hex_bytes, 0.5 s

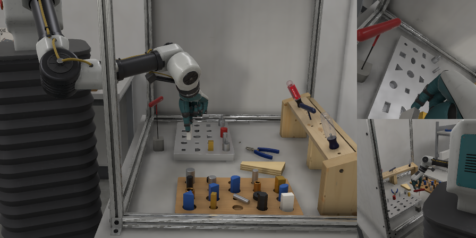R 30 420 1188, 2 100 1, 25 -1 97, 7, tips 15 31 124, 15 60 125, 6 45 62, -10 42 56, -22 42 51. Base. Camera 1315, 0 32 95, 100 1 0

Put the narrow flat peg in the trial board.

93291F90E7FE80D5C3FFF800800800800800800800800800800800800800800800800800800
